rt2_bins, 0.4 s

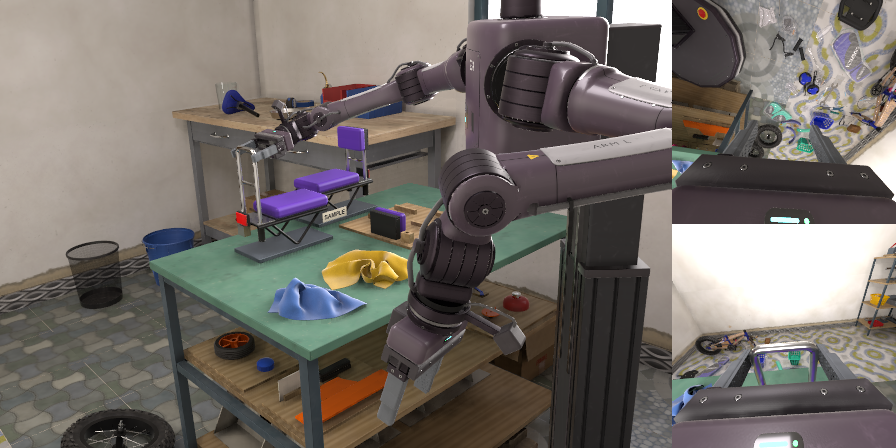R 656 -495 288, 70 67 -22, 69 -72 0, 91. L 274 463 181, 26 -14 -95, 56 83 3, 74. Base. Camera 296 1130 630, 8 -95 -32, -100 -6 -5

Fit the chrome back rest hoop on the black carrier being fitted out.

0 128 129 125 128 128 128 73 128 128 128 128 128 128 84 128 128 128
